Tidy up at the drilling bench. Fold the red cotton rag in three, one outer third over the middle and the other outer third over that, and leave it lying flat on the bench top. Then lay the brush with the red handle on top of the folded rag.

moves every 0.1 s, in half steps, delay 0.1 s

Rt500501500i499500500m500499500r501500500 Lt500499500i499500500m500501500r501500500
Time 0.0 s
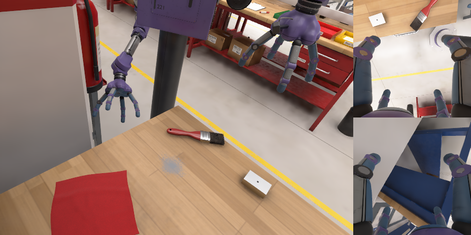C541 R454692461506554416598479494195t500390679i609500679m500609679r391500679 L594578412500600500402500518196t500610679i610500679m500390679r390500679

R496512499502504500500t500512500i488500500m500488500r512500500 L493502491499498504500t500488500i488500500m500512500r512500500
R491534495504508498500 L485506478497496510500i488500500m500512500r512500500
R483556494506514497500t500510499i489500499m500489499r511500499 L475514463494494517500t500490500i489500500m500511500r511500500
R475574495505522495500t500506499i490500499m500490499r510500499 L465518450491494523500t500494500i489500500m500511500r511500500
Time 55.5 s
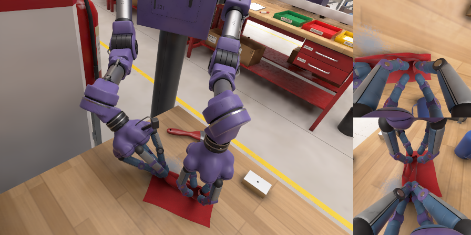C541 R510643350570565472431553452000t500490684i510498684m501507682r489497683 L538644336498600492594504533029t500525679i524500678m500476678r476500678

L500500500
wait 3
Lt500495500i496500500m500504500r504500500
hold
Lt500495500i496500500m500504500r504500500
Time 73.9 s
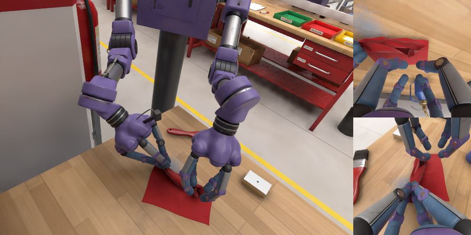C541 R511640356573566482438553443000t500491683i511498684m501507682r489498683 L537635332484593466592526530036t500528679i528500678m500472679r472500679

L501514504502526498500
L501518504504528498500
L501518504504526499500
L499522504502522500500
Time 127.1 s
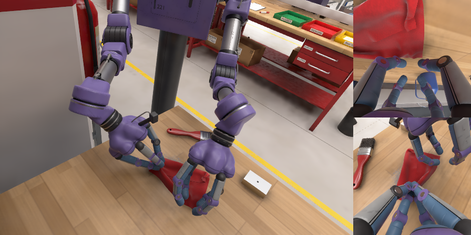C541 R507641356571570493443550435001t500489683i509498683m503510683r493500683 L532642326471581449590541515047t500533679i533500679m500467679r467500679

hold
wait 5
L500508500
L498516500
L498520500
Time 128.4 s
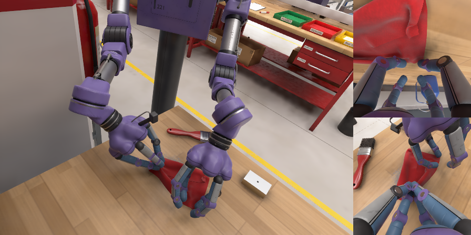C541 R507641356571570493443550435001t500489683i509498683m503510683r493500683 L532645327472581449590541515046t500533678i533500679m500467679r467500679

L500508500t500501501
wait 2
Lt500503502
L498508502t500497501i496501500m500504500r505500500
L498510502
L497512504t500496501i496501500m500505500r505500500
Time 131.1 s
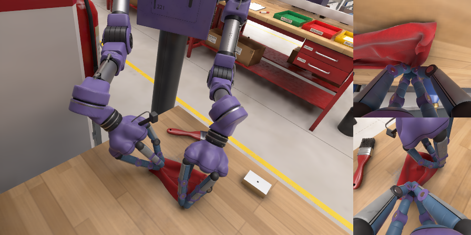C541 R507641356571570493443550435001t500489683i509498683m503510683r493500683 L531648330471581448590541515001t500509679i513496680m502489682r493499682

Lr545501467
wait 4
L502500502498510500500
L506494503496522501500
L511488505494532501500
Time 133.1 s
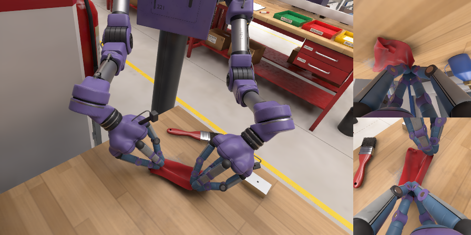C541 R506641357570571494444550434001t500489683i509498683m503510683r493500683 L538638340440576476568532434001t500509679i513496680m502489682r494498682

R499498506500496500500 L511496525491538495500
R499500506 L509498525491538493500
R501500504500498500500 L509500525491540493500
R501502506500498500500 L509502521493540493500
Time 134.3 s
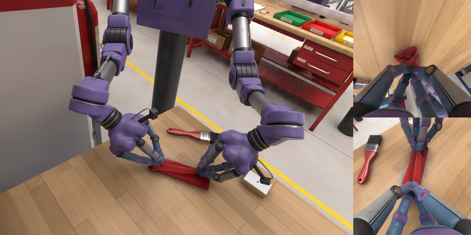C541 R506641360570571497447550431001t500489683i509498683m503510683r493500683 L543640353445583505511513401001t500509679i513496680m502489682r494498682

hold
hold
Lt500486492
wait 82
Lr524501487
hold
hold
hold
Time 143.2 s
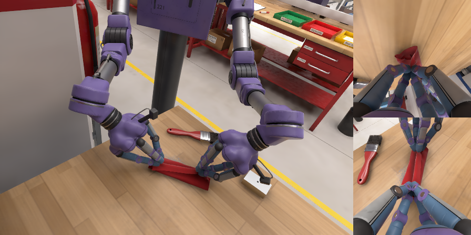C541 R506641360570571497447550431001t500489683i509498683m503510683r493500683 L543640353445583505511513401002t500510680i513497680m502488682r493499682

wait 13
R501502504500498500500 L502500502504500499500
R501504506500496500500 L505502505508500499500
R503506508500494500500 L505504507510500499500
R503506508500494500500 L507506509512500497500
R501506508 L505506509512500497500
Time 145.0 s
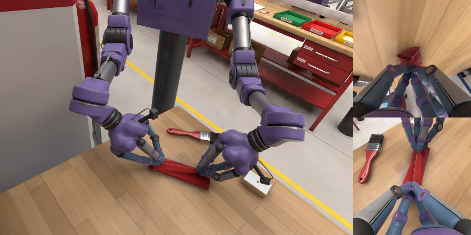C541 R506642361571571499449550430001t500489683i509498683m503510683r493500683 L544641354446583510511518402002t500510680i513497680m502488682r493499682

R501506508502496500500 L505508507510500499500
L503504506506500499500
hold
L500500500
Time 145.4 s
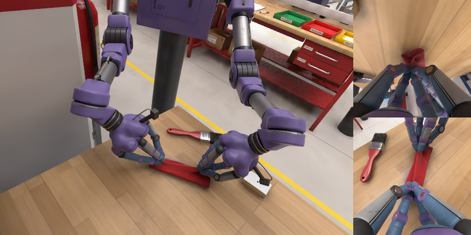C541 R507643362571571501451550429001t500489683i509498683m503510683r493500683 L545642356447583514511524404002t500510680i513497680m502488682r493499682

hold
hold
hold
hold
hold
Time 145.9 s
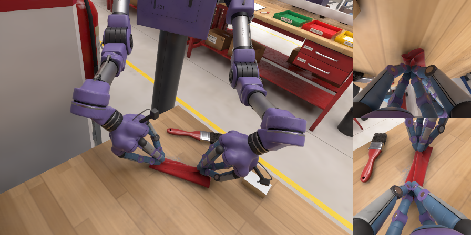C541 R507643363571571501451550429001t500489683i509498683m503510683r493500683 L544642356447583514511524404002t500510680i513497680m502488682r493499682

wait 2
L502500504492502499500
R500500502 L503500506482506498500
L505500509473506497500
R500502502 L505502509469506496500
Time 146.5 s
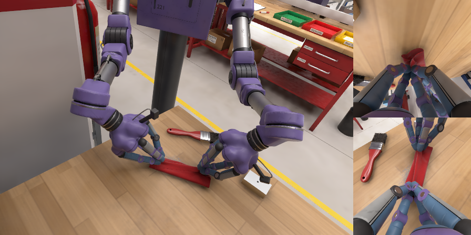C541 R507643363571571501451550429001t500489683i509498683m503510683r493500683 L545642356448585506509513401002t500510680i513497680m502488682r493499682

R500500502500498500500 L503502512465506496500t500483490i475503484m498528481r529501483
L504502514463508497500t500481488i471503481m498532478r533501480
L504502514463506495500t500478486i468503478m498535475r537501476
R502500502 L505504511465504494500t500476484i465503475m498538472r540501473
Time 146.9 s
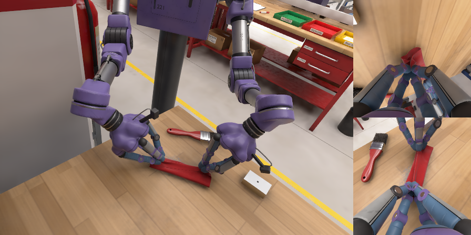C541 R507643363571570502452550429001t500489683i509499683m504511684r493500682 L546642358451586486504486401002t500510680i513497680m502489682r493499682

L505504511467502496500t500477485i466503476m498537473r538501474
R500502502500498500500 L505504509469502496500t500476484i465503475m498538472r540501473
L503502508475502495500t500474482i462503472m498541468r544501469
R498500500 L503502506481500496500t500473481i461503470m498542466r545501467
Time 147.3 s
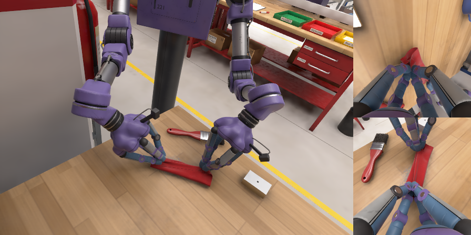C541 R507643363571570502452551428001t500489683i509499683m504511684r493500682 L547643360454583468501465406001t500509679i513497680m502489682r493499682

L502502504490500499500
L502500502496500501500
hold
hold
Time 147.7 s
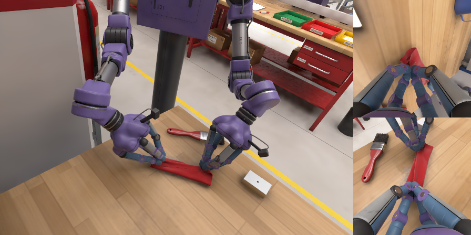C541 R508643363571570502452551428001t500489683i509499683m504511684r493500682 L547642360454581464501460408001t500509679i513497680m502489681r493499682

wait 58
L501502496508498501500
L501502492517494504500
L499500490525490507500
L497498490529488506500
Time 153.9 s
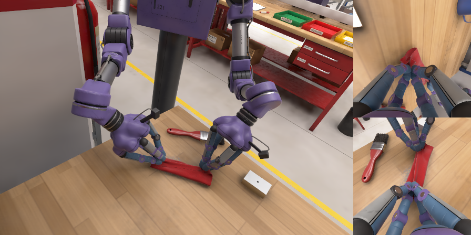C541 R507643363571570502452551428001t500490683i509499683m504511684r493500682 L547643359453583469504467406001t500509679i513497680m502489681r493499682

R496500501 L497498488533488506500
L494500487535486506500
R498500498 L494500487535484506500
L496500486533484504500t500475483i464503473m498539470r542501470
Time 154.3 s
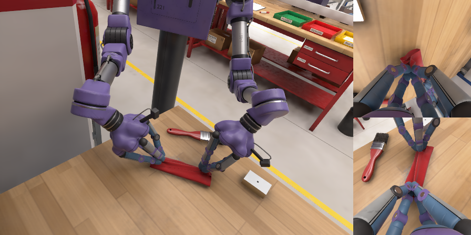C541 R507643363571570502452550428001t500490683i509499683m504511684r493500682 L545643358451586484515490402001t500509679i513497680m502489681r493499682

R500500498500502500500 L496498486531484504500t500474482i462503472m498541468r543501469
L497500488529484502500t500475483i464503473m498539470r542501470
L497500492522488501500t500479486i469503478m498534475r536501476
L497500494516490500500t500477484i466503475m498538472r540501472
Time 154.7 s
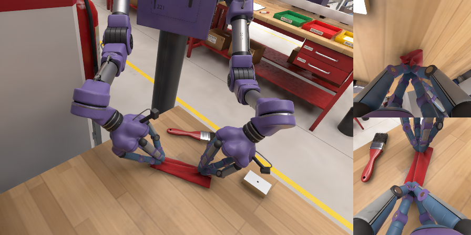C541 R507643363571571502452550429001t500490683i509499683m503510684r494501682 L545643356450586497526512404001t500509679i513497680m502489681r493499682

R500500500 Lt500478485i467503476m498536473r539501474
L498500498504498499500t500484490i475503484m498528481r530501482
L500500500t500487492i479503487m498524485r524501486
hold
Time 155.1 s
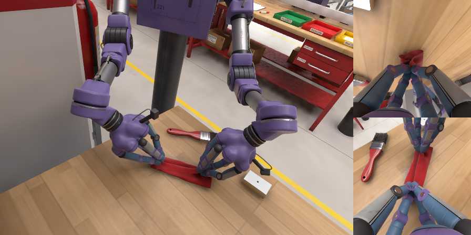C541 R507643363571570502452550429001t500490683i509499683m503510684r494501682 L544643355450586501529518406002t500510679i513497680m502488682r493499683

hold
L498500500t500488492i481503488m499522486r523501487
L496498501t500501497i495503494m499507493r507501495
L496496502t500517500i516503498m499483498r481501498
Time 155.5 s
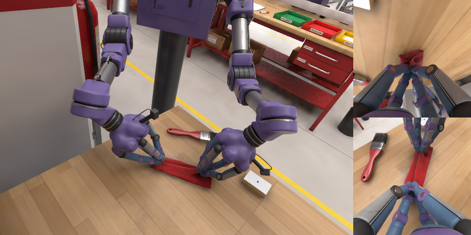C541 R507643363571570502452550429001t500490683i509499683m503510684r494501682 L544643355450587501529518406003t500511679i513498679m501488681r492500683

L498494502t500525500i525502500m499473500r466500496
L500490500t500524501i528501501m499472500r468500498
L500486498t500517500i518501501m499481500r478500499
L501484496
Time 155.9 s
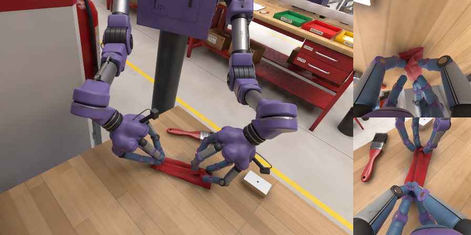C541 R507643363571570502452550429001t500490683i509499683m503510684r494501682 L544641355450587501529518406057t500538679i539500678m500462679r462500679

L501482496
L501482494t500501500
L501484494
L501488494
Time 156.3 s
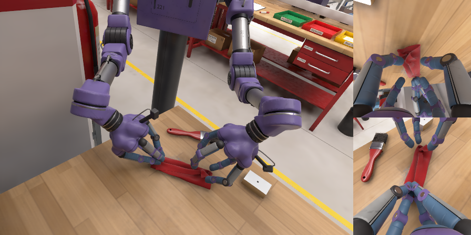C541 R507643363571570502452550429001t500490683i509499683m503510684r494501682 L544637354450587501529518406065t500542679i542500679m500458679r458500679

L499490496
L498492498
L498494498
hold
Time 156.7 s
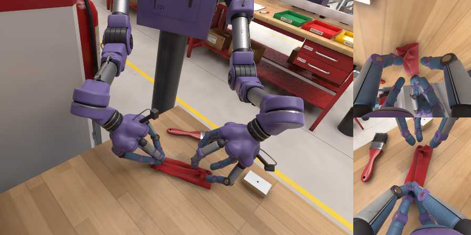C541 R507643363571570502452550429001t500490683i509499683m503510684r494501682 L544635353450587501529518406065t500542679i542500679m500458679r458500679

hold
hold
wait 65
L498506500505500495500
L496512499513498492500
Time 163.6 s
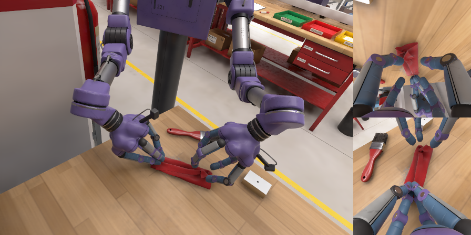C541 R507643363571570502452550429001t500490683i509499683m503510684r494501682 L544636354451587502529519406065t500542679i542500679m500458679r458500679

L494514499519498490500
L494514501519500490500
L494514503517500488500
L494516503517498488500
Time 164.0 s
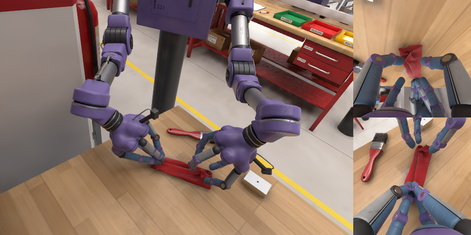C541 R507643363571571502452550429001t500490683i509499683m503510684r494501682 L543639354457589513532529410065t500542679i542500679m500458679r458500679

L497514504517498488500
L497512506517500490500
L497506506509500493500
hold
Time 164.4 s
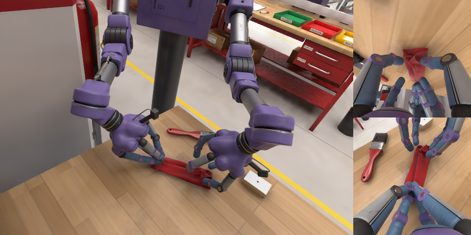C541 R507643363571570502452550429001t500490683i509499683m503510684r494501682 L542641355463590523535536413065t500542679i542500679m500458679r458500679

L502500500
hold
hold
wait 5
L502504502t500494500i495500500m500506500r506500500
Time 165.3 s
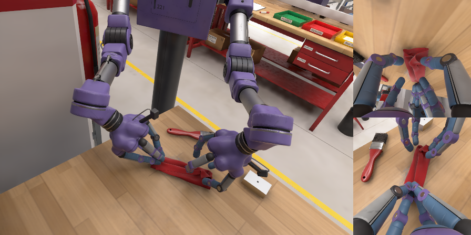C541 R507643363571570502452550429001t500490683i509499683m503510684r494501682 L543641355464590522535535413065t500542679i542500679m500458679r458500679

L505506505t500488500i489500500m500512500r512500500
L505506505t500489500i488500500
L505502505t500494498i491500497m500510497r510500497
L503498506t500498500i496500500m500503500r503500500
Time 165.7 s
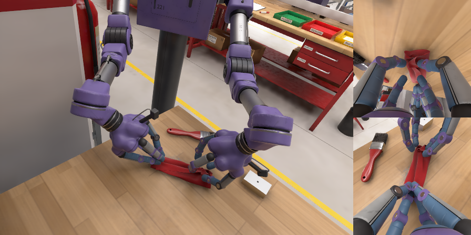C541 R507643363571570502452551429001t500490683i509499683m503510684r494501682 L543642356464590522535535413041t500530678i531500678m500470679r470500678

L503496506t500493497i491500496m500510496r510500496
L502496504t500500501i500500501m500499501r499500501
L502494504t500495498i493500497m500508497r508500497
L502490504t500503502i504500503m500495502r495500502
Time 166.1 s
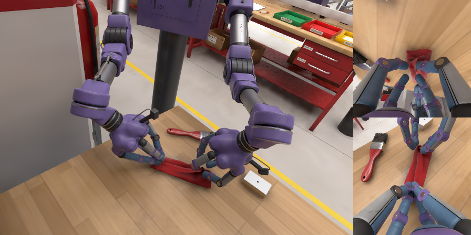C541 R507643363571570502452551429001t500490683i509499683m503510684r494501682 L544641357464590522535535413034t500527678i526500677m500474677r475500677

L503490506
L502494504
hold
hold
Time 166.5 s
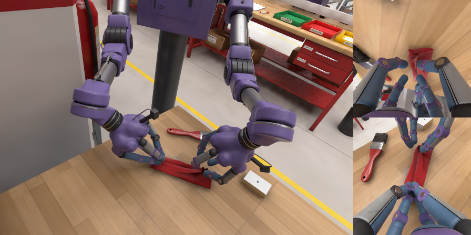C541 R507643363571570502452551429001t500490683i509499683m503510684r494501682 L545640358464590522535535413040t500529679i529500679m500470679r471500678

hold
hold
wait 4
Lt500495500i494500500m500505500r504500500
L502502500
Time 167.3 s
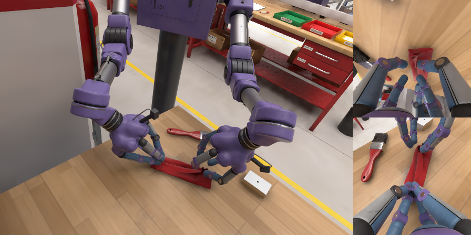C541 R507643363571570502452550429001t500490683i509499683m503510684r494501682 L545640358464590522535535413039t500529679i529500679m500470679r471500679

L504502499t500494500i494500499m500505500r505500500
L504504498t500495500i494500499m500505500r505500500
Lt500495500i494500500m500505500r505500500
L502502498t500494500m500505500r505500500
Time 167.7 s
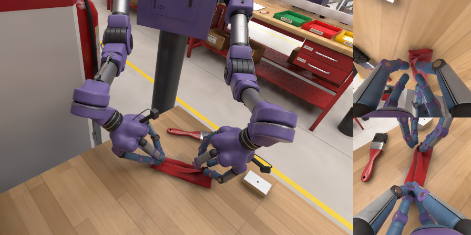C541 R507643363571570502452550429001t500490683i509499683m503510684r494501682 L545640358464590522535536413026t500522679i522500679m500477679r476500679

L504502498t500494500i495500500m500505500r505500500
L504502498t500494500i494500500m500505500r505500500
L502502498t500494500i494500500m500506500r505500500
L502502498t500494500i494500500m500506500r505500500
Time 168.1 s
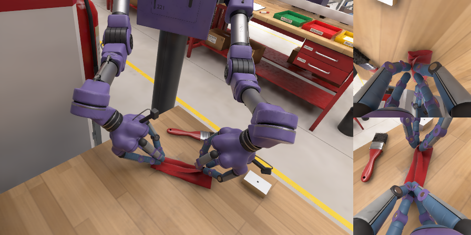C541 R507643363571570502452550429001t500490683i509499683m503510684r494501682 L546641357464590523535536413013t500514679i516500680m500482679r482500679

L503500496t500494499i493500499m500506499r505500499
L503498496t500493499i492500499m500506499r506500500
L503498496t500493499i491501500m500506500r505500500
L504500498t500491500i496501498m500506500r506500500
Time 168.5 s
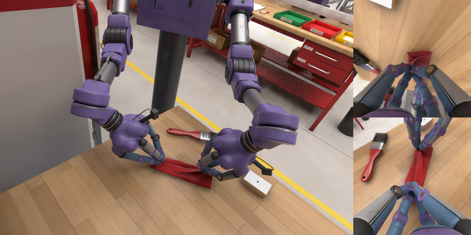C541 R507643363571570502452550429001t500490683i509499683m503510684r494501682 L546641357464590522535536413004t500511681i513498682m500488680r487500680

L504500498m500509501r508500500
Lt500496497m501510499r510500500
Lt500497496r512501498
Lt500483491i478502488m500521487r521501486
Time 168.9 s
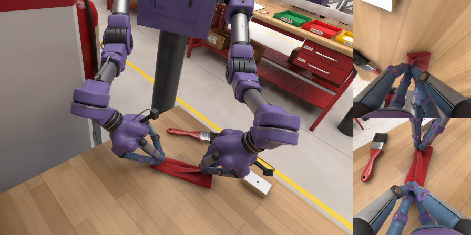C541 R507643363571570502452550429001t500490683i509499683m503510684r494501682 L547641356464590522535536413000t500509683i515498682m500490684r488500684

L504498503491498505500t500471485i465501477m499533476r534500473
L507496507479496509500t500463479i455500467m499543465r543499462
L513498510471496512500t500466478m500542466r543501464
L513500510470496514500r543501466
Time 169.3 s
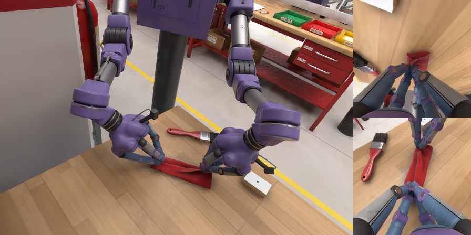C541 R507643363571570502452551429001t500490683i509499683m503510684r494501682 L548640357460591513535528411000t500506682i513497681m500492682r488499682

L516502512470496514500t500467479m500542467
L514502512471496514500
L511504511471496514500
L511504509473496511500
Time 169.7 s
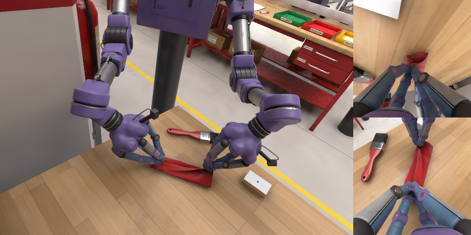C541 R507643363571570502452551429001t500490683i509499683m503510684r494501682 L550640358452587492536511407000t500506682i512497681m500492682r489499682

L507502505483496508500
hold
hold
L500502500
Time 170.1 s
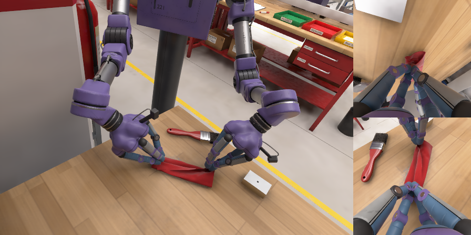C541 R507643363571570502452551429001t500490683i509499683m503510684r494501682 L551641359448584482538503407000t500506682i512497681m500492682r489499682

hold
hold
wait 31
L504502503496500501500
L509502505490500501500
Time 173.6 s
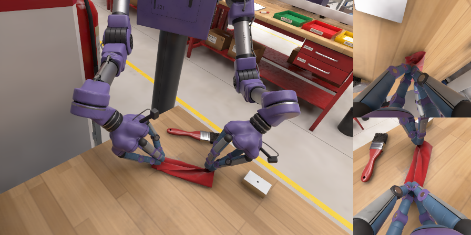C541 R507643363571570502452551429001t500490683i509499683m503510684r494501682 L551641359448584482538503407000t500506682i512497681m500492682r489499682

L511504505488500503500
L508502503488500503500
hold
hold
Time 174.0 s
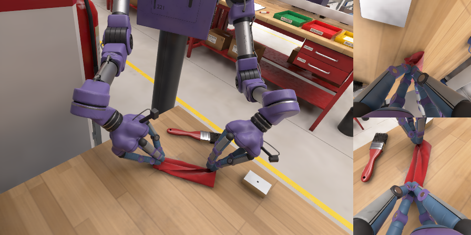C541 R507643363571570502452551429001t500490683i509499683m503510684r494501682 L553641359447581476538497407000t500506682i512497681m500492682r489499682

hold
Lt500466478
hold
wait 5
L496500499506496487500
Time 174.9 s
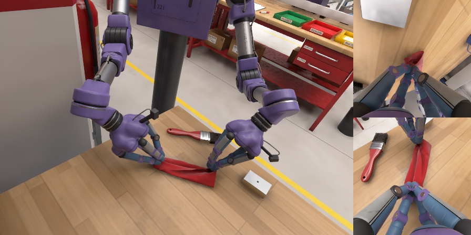C541 R507643363571570502452550429001t500490683i509499683m503510684r494501682 L553641359447581476538497407000t500506682i512497681m500492682r489499682

L493500495511492474500
L489498491514490468500
L489498491516490466500
L489498491516490464500
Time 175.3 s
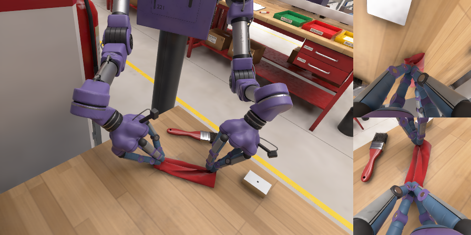C541 R507643363571570502452550429001t500490683i509499683m503510684r494501682 L552642358465592481543498410000t500506682i512497681m500492682r489499682

L489498493516492464500
Rt500505497i495502498m496495497r503499499 L489500493514494464500
Rt500503496i498502495m496497495r500500496 L491500493514496466500
Ri498503495r500500496 L494498497509498477500
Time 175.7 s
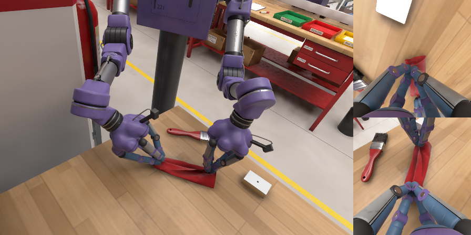C541 R507643363571570502452551429005t500488683i510499684m502513684r491501683 L551642357488599490546496411000t500506682i513497681m500492682r489499682

hold
Rt500506496i493502495m497491495r506500495
Rt500506496i491501495m498490494r509500495 L500500500500500498500
hold
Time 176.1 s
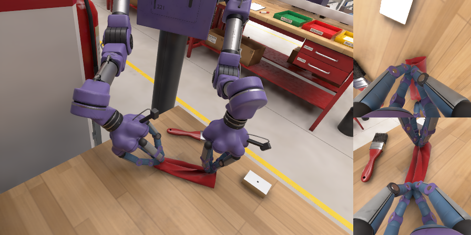C541 R507643363571570502452550429003t500490680i511501681m501513681r489502680 L551642357493599491546495411000t500506682i513497681m500492682r489499682

hold
L500502498504500498500t500468480i458503468m500541469r540501469
Rr508499496 L498504498505500493500t500482488i474503481m500521485r523501483
Rm499491496 L496506497507500493500t500506496i502503496m500498494r501501493
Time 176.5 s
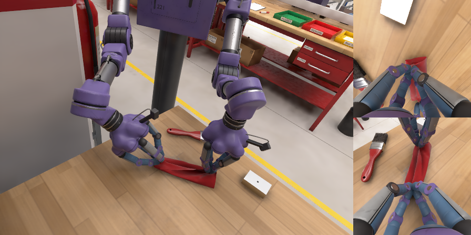C541 R507643363571570502452550429003t500490680i511501681m501513681r490502680 L551642357495600493546496411000t500506682i513497681m500492682r488499682

Ri492500496r507499496 L494506497507500493500t500519497i517503500m500482497r482501499
Rm499491495 L494504497509500493500t500521498i515503499m500480499r485501500
L490502497507500495500t500518499i513501499m500483501r489500500
Rt500505497 L488504502t500506500i504500499m500493501
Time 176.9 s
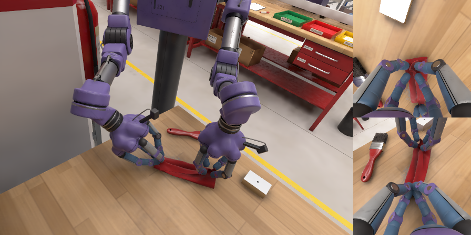C541 R507643363571570502452550429003t500490680i511501681m501512681r490502680 L549643357500600499546499411032t500527679i527500679m500475678r474500680

Rm500492495r507499496 L488504502502500500500t500500501i501500500
Rr507498496 L485502506t500498500i499500500
Ri493500495 L481502506t500499500i499500500
L477502511i499500500
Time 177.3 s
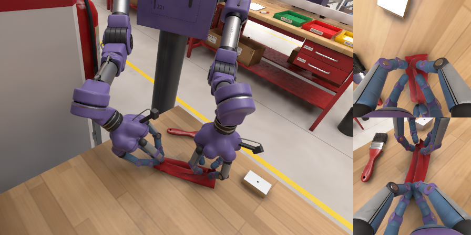C541 R507643363571570502452550429003t500490679i511501680m501513680r490501680 L546644358500600500546500411034t500527679i527500679m500473679r474500678

Ri493500496r506499496 L477502511
Rt500505497 L485500506
hold
Rt500504497m499493496
